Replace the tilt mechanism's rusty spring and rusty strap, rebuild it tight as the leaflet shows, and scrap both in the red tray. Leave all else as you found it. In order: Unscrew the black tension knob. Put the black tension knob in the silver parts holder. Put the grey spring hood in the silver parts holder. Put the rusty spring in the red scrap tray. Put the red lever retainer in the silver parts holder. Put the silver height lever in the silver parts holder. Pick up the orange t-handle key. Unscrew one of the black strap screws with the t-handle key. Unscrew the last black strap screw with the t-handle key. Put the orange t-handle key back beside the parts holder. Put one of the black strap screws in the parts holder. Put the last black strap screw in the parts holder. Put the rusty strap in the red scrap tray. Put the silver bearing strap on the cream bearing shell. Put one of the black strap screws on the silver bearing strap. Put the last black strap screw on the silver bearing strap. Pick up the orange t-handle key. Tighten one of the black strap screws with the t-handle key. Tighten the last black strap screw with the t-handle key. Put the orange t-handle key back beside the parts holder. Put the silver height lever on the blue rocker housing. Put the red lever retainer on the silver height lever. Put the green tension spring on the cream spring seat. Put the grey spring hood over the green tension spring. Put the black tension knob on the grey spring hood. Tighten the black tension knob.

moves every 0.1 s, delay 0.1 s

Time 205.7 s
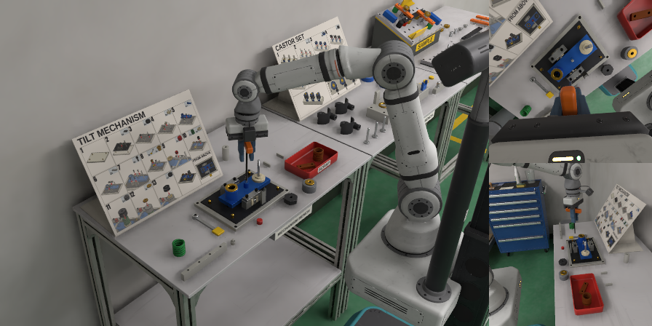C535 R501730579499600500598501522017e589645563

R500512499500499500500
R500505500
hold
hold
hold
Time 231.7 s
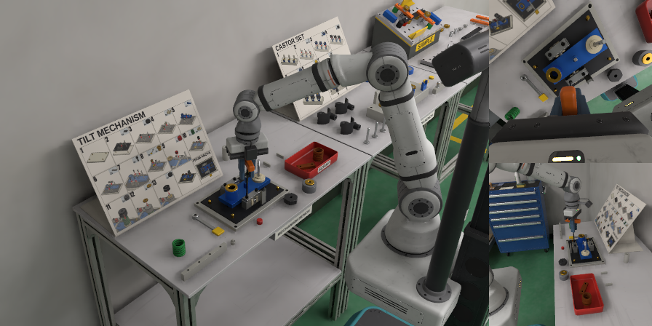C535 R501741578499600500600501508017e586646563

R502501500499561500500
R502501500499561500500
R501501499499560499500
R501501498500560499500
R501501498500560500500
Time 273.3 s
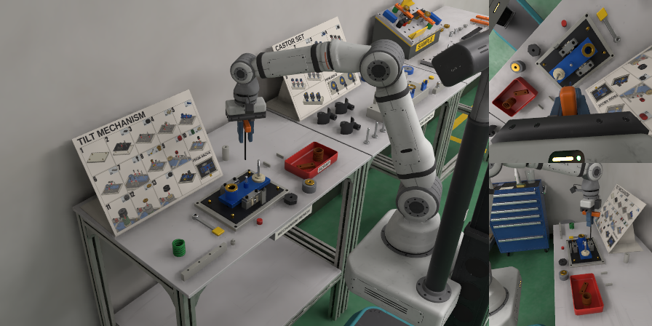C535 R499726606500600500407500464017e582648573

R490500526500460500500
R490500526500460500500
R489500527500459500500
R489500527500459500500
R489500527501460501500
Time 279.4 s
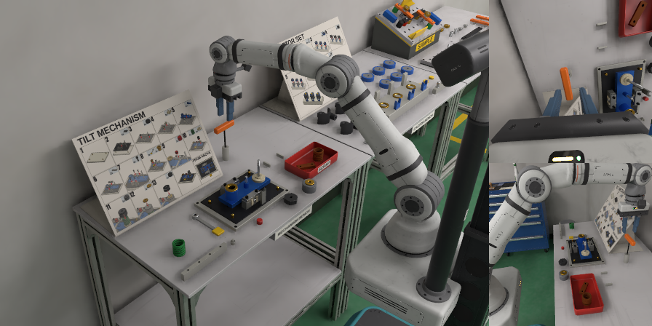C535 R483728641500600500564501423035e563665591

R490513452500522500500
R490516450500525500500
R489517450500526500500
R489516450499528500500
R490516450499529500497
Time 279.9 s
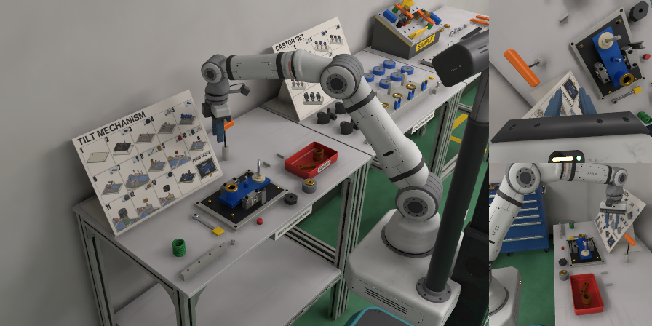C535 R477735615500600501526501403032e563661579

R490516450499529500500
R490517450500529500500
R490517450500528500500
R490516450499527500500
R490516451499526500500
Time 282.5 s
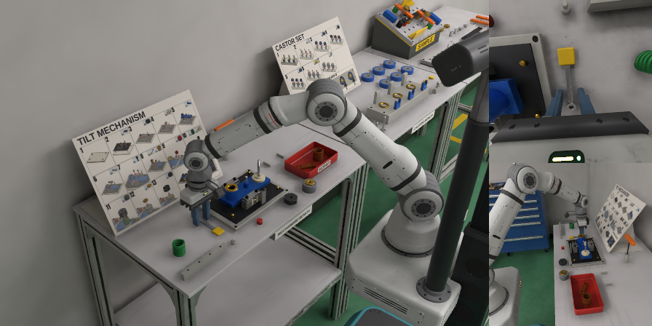C535 R468771564500600500433500426029e550669560

R500500500
hold
hold
hold
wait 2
R501489500
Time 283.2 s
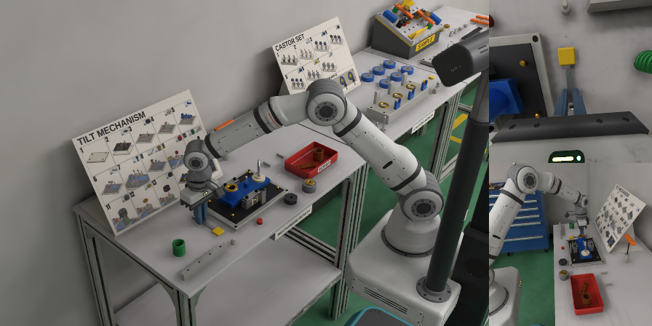C535 R468771564500600500433500426009e550669560

R503476502
R510463507
R519459512
R530462519
R538469524
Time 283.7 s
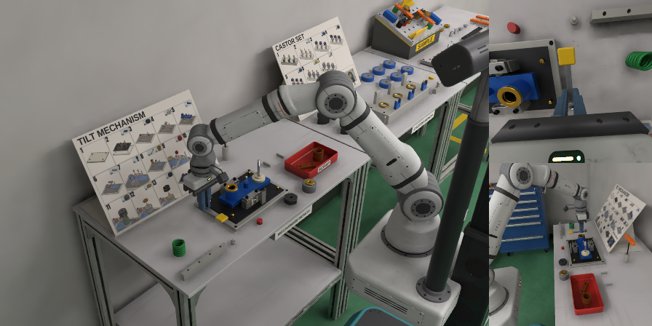C535 R473756568499600500433500426009e561659562

R541474527
R542476527
R542476527
R541479526
R536489523
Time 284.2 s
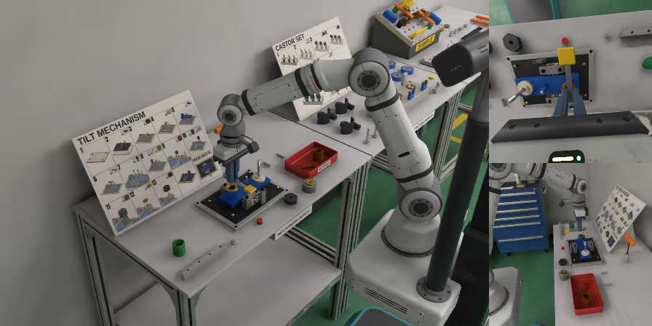C535 R495742582499600500433499426009e582647565

R528502518
R517516512
R509523506500501500500
R503521502
R501513500
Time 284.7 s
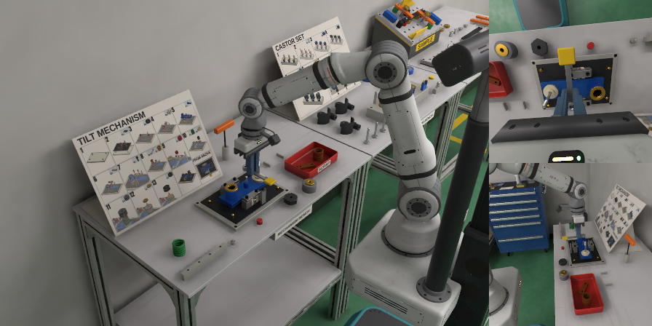C535 R506747589500600500432500427009e586646567

R500506500
hold
hold
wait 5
R500501499
R500502499
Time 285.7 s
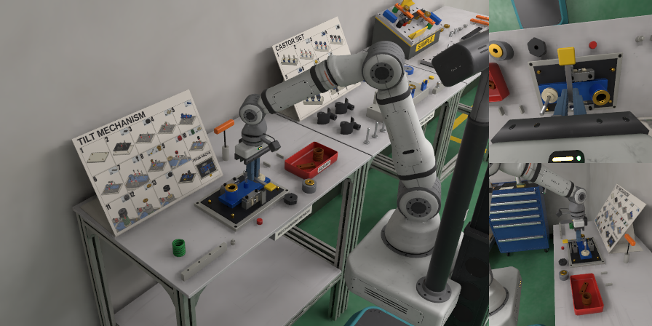C535 R506750589499600500432499427009e585646567

R500504499
R500505500
R500506500
R500506500
R501506500
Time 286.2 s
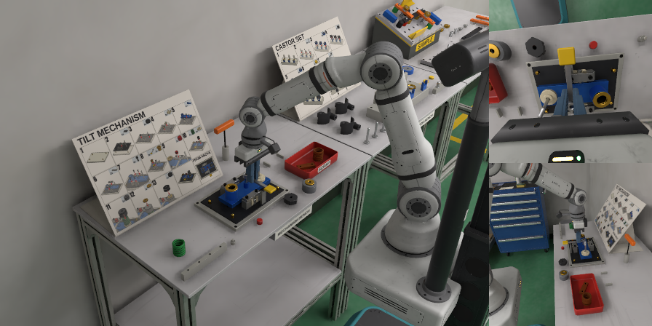C535 R506752589499600500432500427009e583647567

R501505500
R500505500
R500505500
R500506500
R500505500
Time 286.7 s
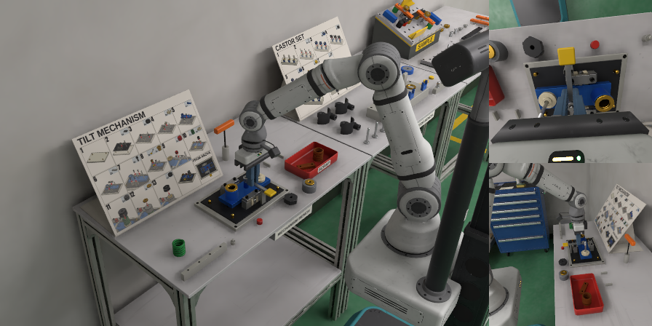C535 R506755589500600500432500427009e582648568

hold
hold
R500500500500500500516
hold
hold
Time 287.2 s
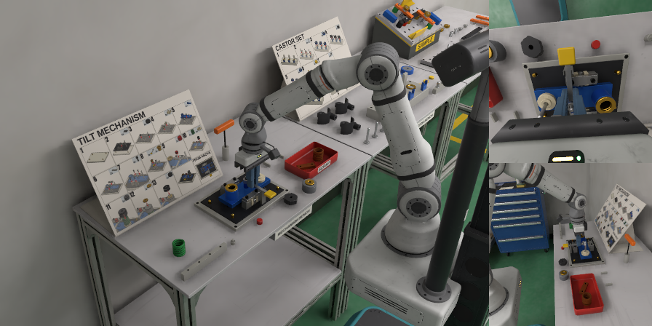C535 R506756589500600500432500427015e582648568

hold
hold
hold
R500490500
R500480499500499500500
R501473494500497500503
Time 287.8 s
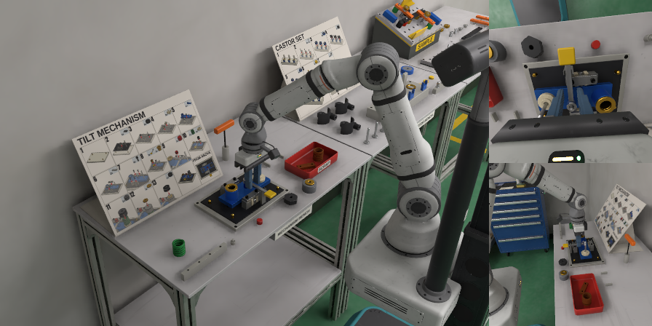C535 R506754589500600500432500427025e584647567

R503475487500496500505
R505486476500494500500
R507499465500492500503
R507510458500491500500
R508516456500490500500
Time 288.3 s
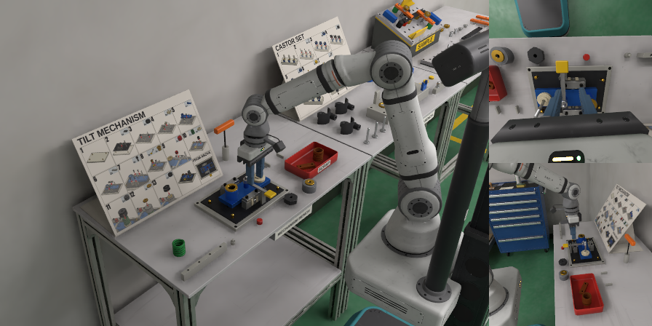C535 R508747577499600500441500420033e590644562

R507525464500490500500
R505531474500492500500
R502531487499494500500
R501526495499496500500
R500518500
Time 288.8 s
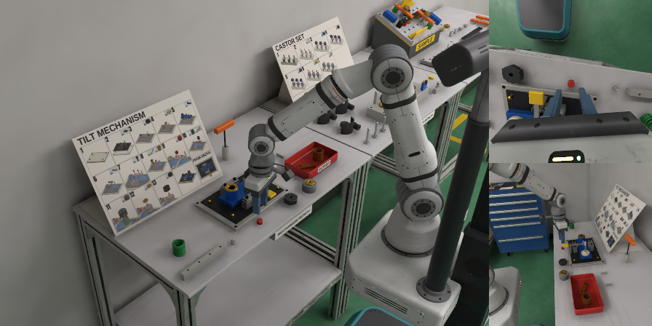C535 R511761563500600500453500412033e585646559

R500512500
R500505500500500500500
hold
R500500500
hold
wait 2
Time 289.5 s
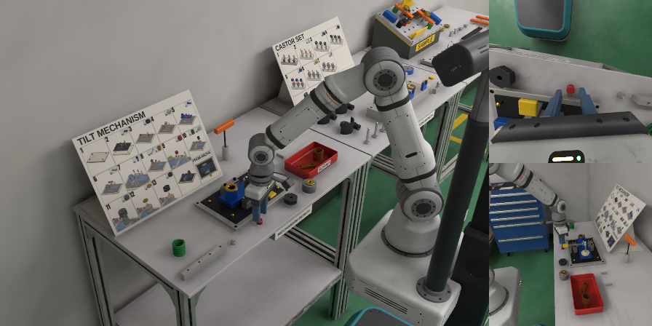C535 R511765563500600500454500411033e583647559

R500507500
R500514500
R500515500
R500509500
R500504500
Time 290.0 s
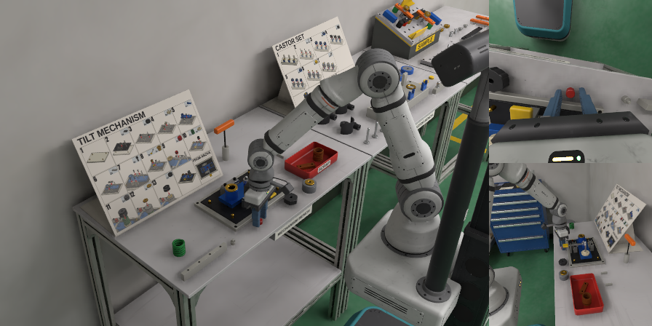C535 R511770563500600500454500411033e579648559

hold
hold
R501500500500500500467
hold
R500500500
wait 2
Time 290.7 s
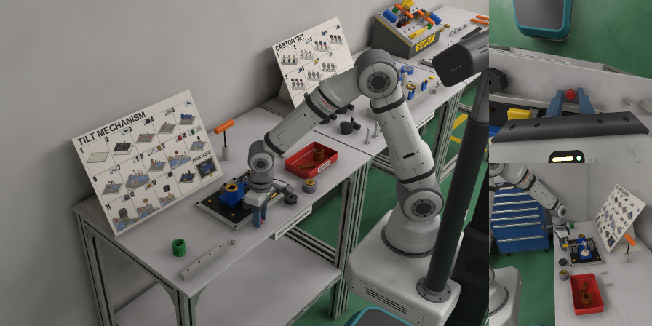C535 R511771563500600500454500411019e579648559

hold
hold
hold
R500488500500501500500
R499476503500502500500
R497464511500504500500
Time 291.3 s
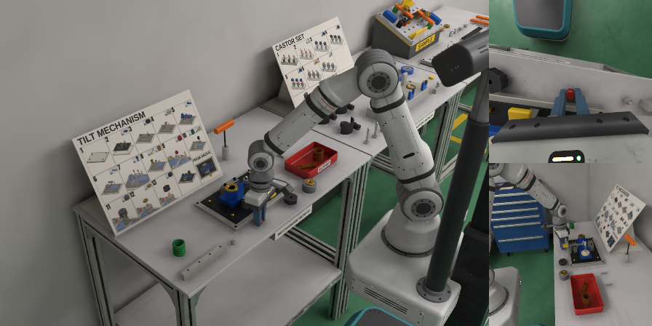C535 R511768563500600500453500412017e582647559

R494457520500506500500
R491459531500508500500
R488464539500510500500
R486468543500510499500
R487472542501509499500
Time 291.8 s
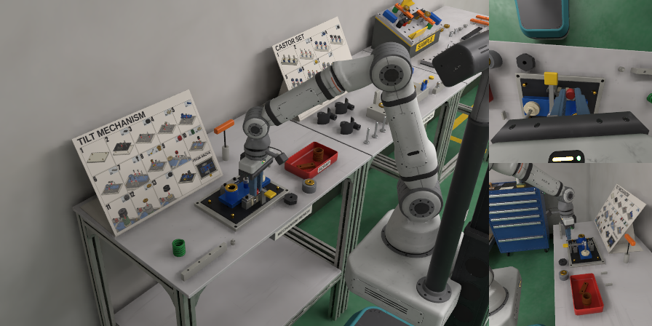C535 R506747578499600499441499419017e587645564

R490483537501507500500
R491496529501505500500
R494511519500504500500
R496521509
R499520503500501501500
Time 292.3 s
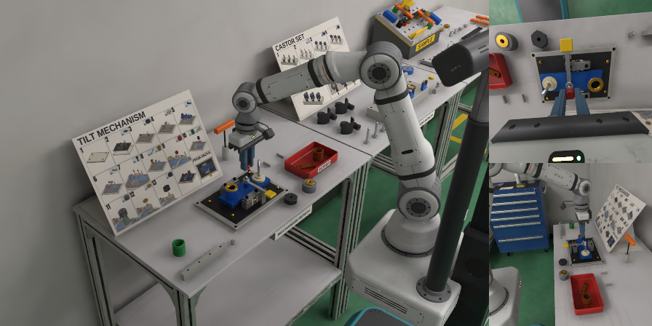C535 R501744593500600499433500426017e582648569

R500513500
R501506500
R500502500
hold
hold
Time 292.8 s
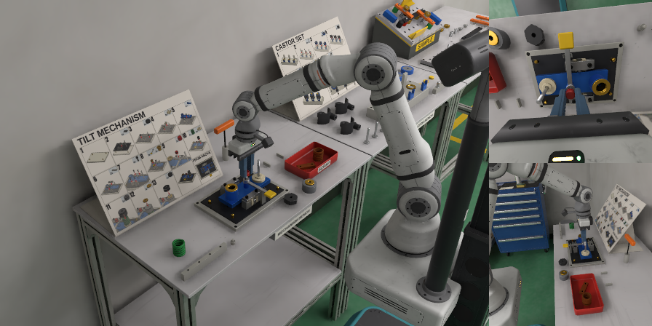C535 R501749594499600500432499426017e581648569

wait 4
R500501500
R500502500
R500504500
R500505500
R500506500
R500506500
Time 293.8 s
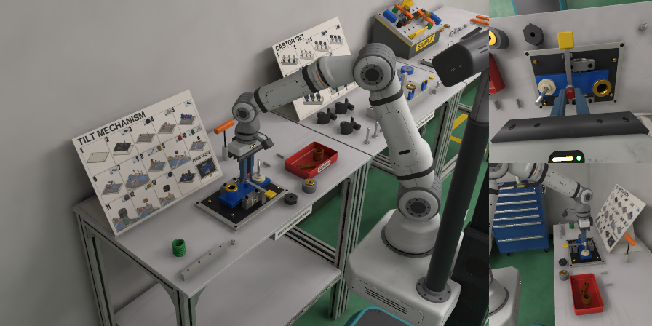C535 R501751594500600500432499426017e580649570

R500505500
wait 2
R500501500
R500503500
R500506500
R500508500
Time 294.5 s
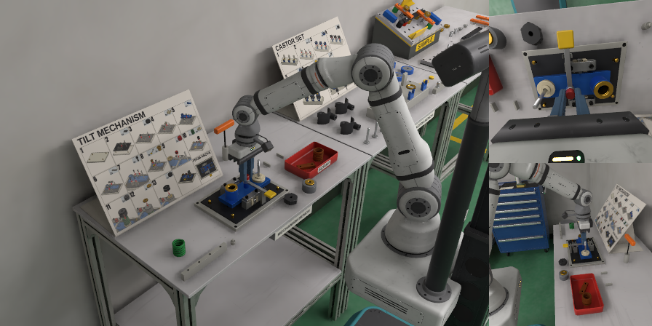C535 R501753594499600500432499426017e579649570

R500511500
R500512500500500499500
R500514500
R500514500
R499501500500500500500
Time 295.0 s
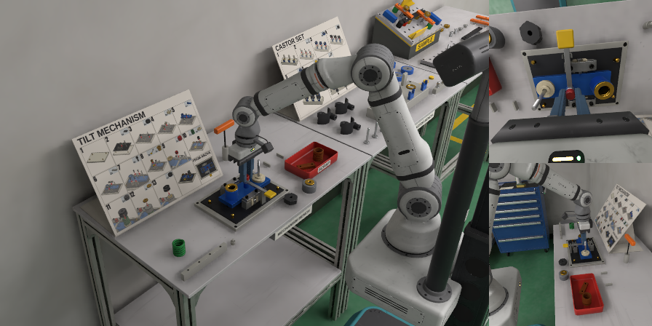C535 R501754594499600500433500426017e578649570

R500501500
hold
hold
hold
hold
R501500500500501499500
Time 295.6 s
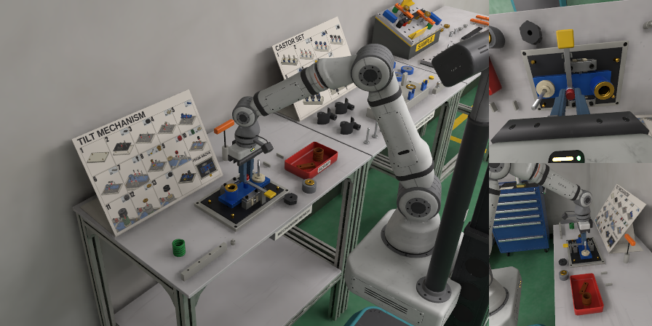C535 R501754594499600500433500426017e579649570

R501499500
hold
hold
R501500500500500500514
hold
R501501500
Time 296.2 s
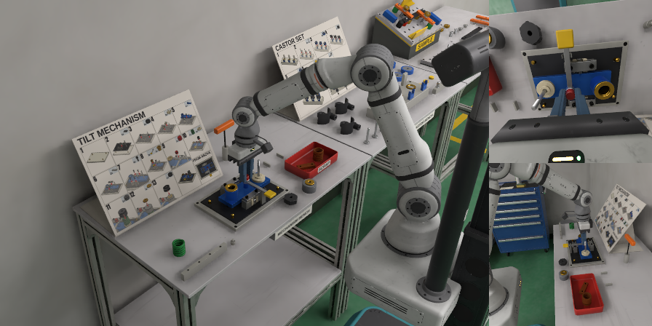C535 R501754594499600500432500427022e579649570

hold
hold
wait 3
R500490499
R499479498500499500504
R496470494500497500500
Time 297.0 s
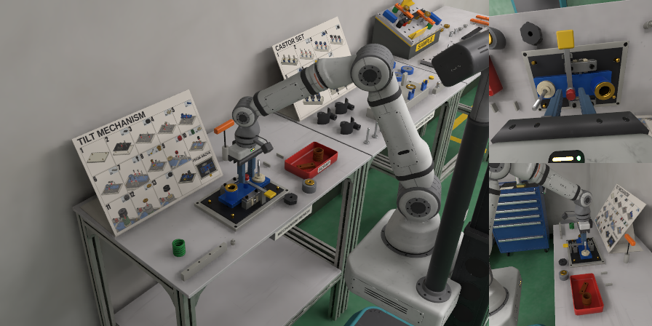C535 R501751593500600500432500427031e580648569

R490468487500496500508
R482477476500495500500
R475490467499493500504
R470500461499492499500
R469503459500491500503
